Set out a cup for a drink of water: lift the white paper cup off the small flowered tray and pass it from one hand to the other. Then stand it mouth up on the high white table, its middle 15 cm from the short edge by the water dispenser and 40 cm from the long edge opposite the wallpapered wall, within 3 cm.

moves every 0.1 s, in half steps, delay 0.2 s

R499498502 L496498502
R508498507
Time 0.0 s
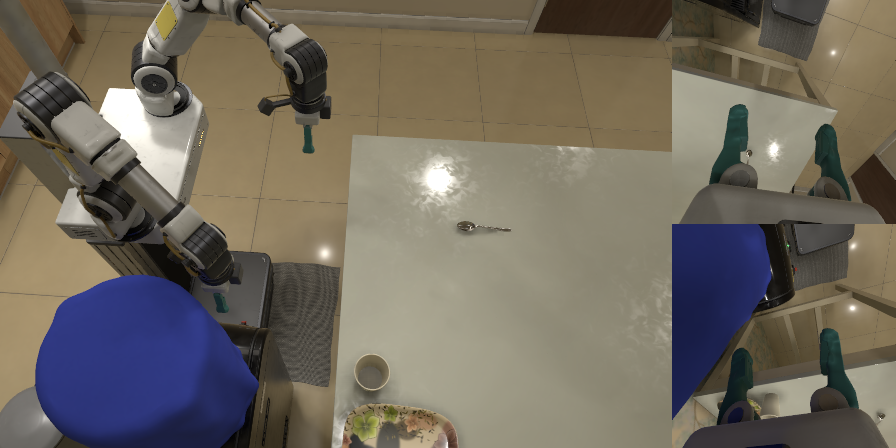C561 R442734344500600500506500600072e388643385 L486704421498600500509501600072e430658478

R524496518
R551496532
R575498545
R581500548
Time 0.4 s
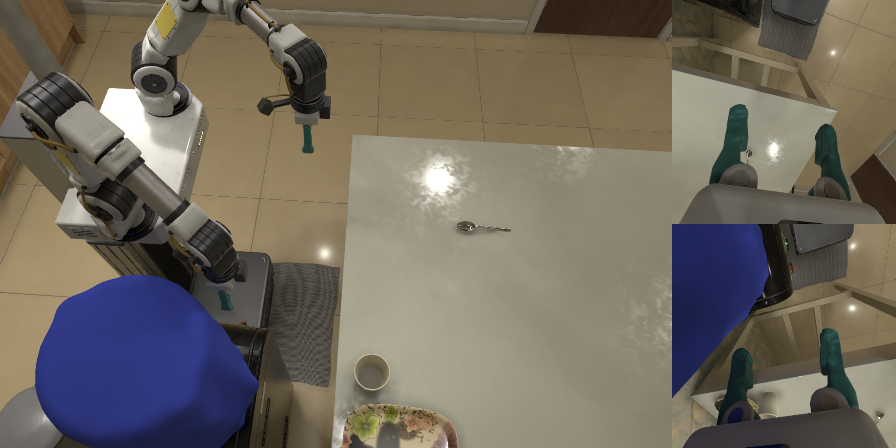C561 R445734345499600500506500600072e389643384 L486704421498600500509500600072e430658478

R565500539
R537500524
R513498510
hold
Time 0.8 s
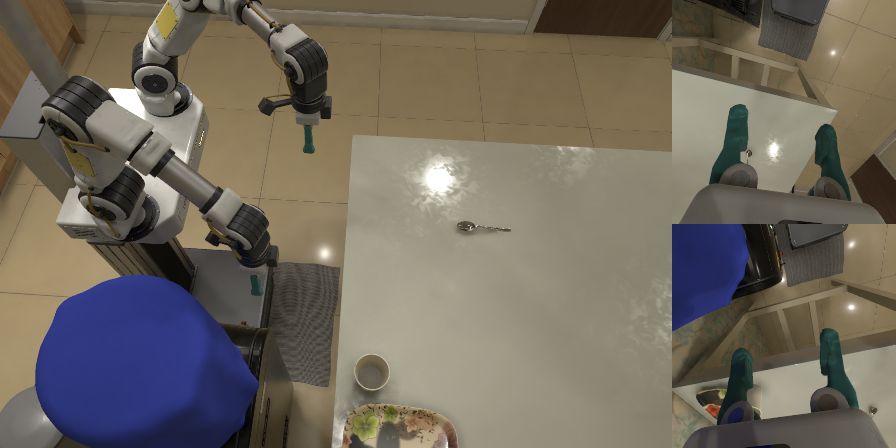C561 R460734353499600500507500600072e397645384 L486704421498600500509501600072e430658478

hold
hold
hold
hold
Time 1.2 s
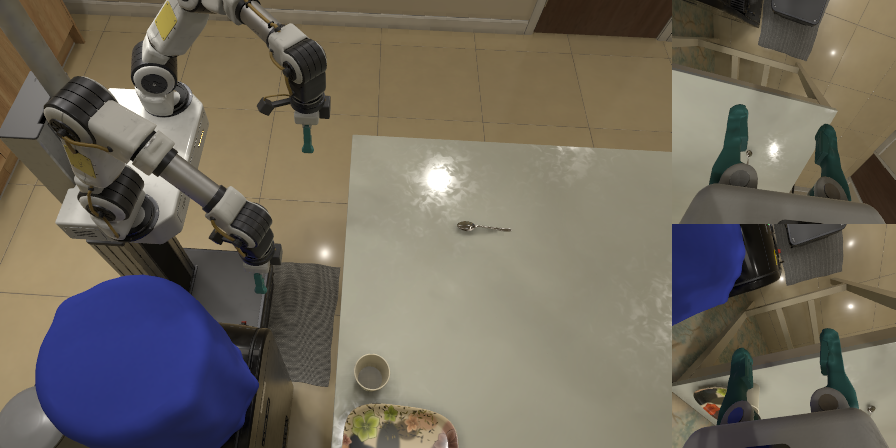C561 R461734354500600500507500600072e399645384 L486704421498600500509500600072e430658478

R498498503
R495496504
hold
R496498502
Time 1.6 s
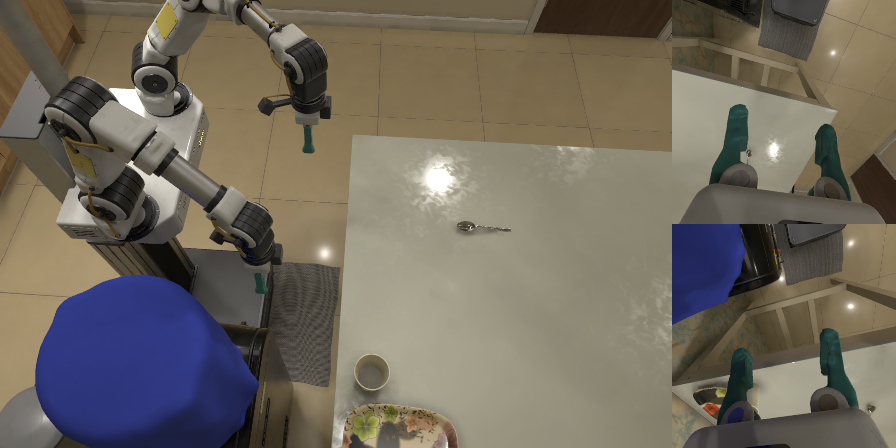C561 R461734354499600500507500600072e399645384 L486704421498600500509500600072e430658478

hold
hold
hold
R502502497497496498500
R512512486494484494500
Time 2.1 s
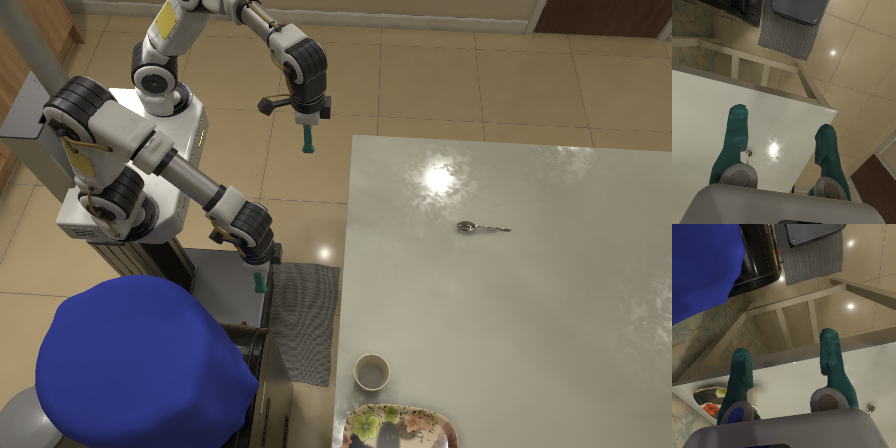C561 R461734354499600500506500600072e398645384 L486704421498600500509500600072e430658478

R526528471489470491500
R539544456481454489500
R550554441470438488500e558522499
R560560428459422488500e569528505
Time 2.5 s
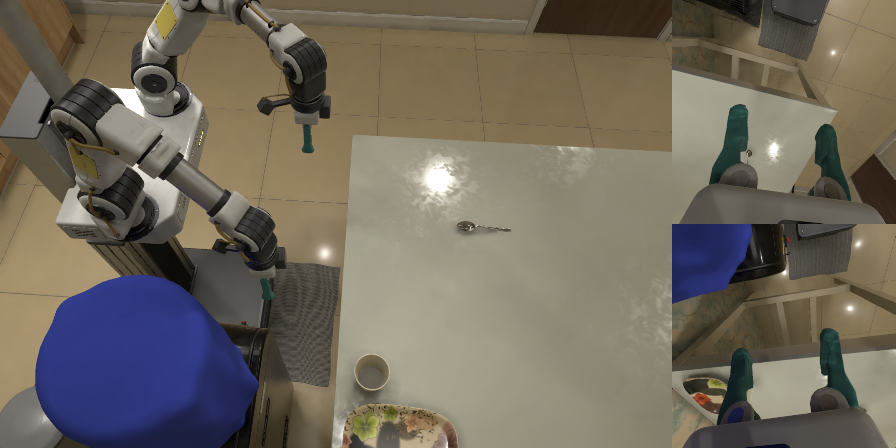C561 R465738350504600495493505600072e401646383 L486704421498600500509501600072e430658478

R565560419448408491500e576536509
R567556411436398498500e579544511 L498498503
R569544412426392504500e579550520
R569530420420388512500e576556528
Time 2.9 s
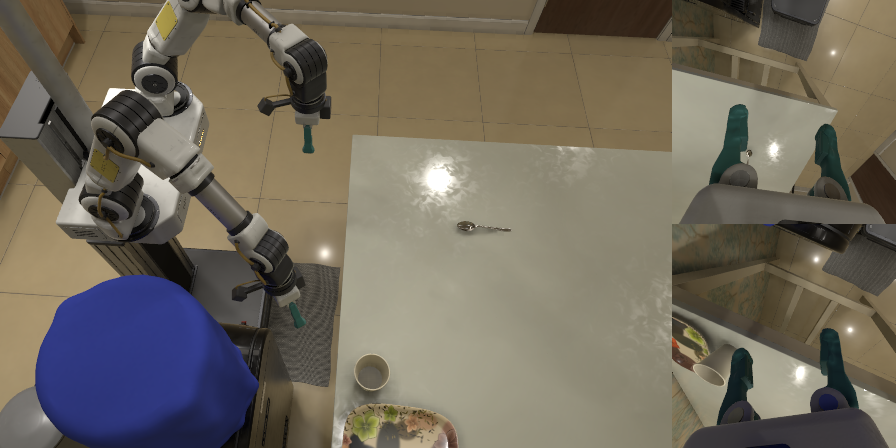C561 R477750335518595473444532576072e414651383 L486704421498600500509501600072e430658478

R569518431414386518500
R568504446410392520500e565564539
R566494466412400521500e557562542
R560486479416412521500e548560541
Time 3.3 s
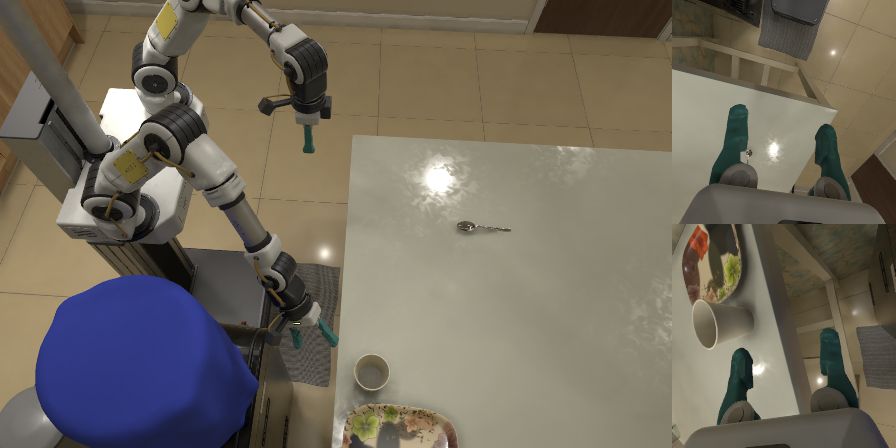C561 R491757320540576449410544495072e429662386 L486704421498600500509500600072e430658478

R551484495429426519500e537552535
R540486502444444514500e527544529
R527488506460462509500e519532520
R513492505477480503500e511518513
